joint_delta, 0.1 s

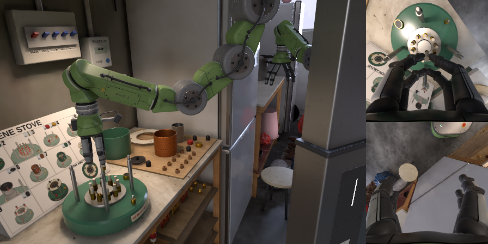R joints 14 -20 86 52 107 163 3, 466 -294 271, 0 0 -100, 0 100 0, 126, tips 18 -74 147, 18 74 147, -18 74 147, -18 -74 147. L joints 79 21 23 69 119 149 30, 176 684 183, 0 -1 -100, -99 17 0, 5, tips 18 9 147, 18 -11 146, -18 -7 146, -18 5 146. Torso joints 799. Base. Camera -591 726 542, 87 -37 -33, -41 -91 -4

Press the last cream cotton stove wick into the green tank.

R500501499499500499500500 L526557440472562419539495t500491496i500514494m500512494r500488494 B500500500
